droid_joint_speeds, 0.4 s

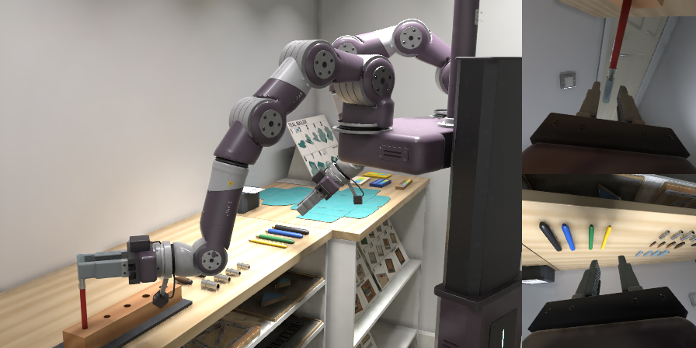R joints -40 53 38 106 0 -62 0, 365 67 981, 54 45 -71, -64 77 0, 34. L joints 83 78 41 44 -21 -74 6, 205 777 1027, 45 89 0, -89 45 -1, 32. Torso joints 928. Base. Camera -739 1174 1396, 74 -64 -20, -65 -76 0

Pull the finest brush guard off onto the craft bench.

[0.00, 0.00, 0.00, 0.00, 0.00, 0.00, 0.00, 0.64, -0.01, 0.02, -0.02, -0.02, 0.01, 0.02, 0.00, 0.71, 0.000, 0.000, 0.000, 0.000]
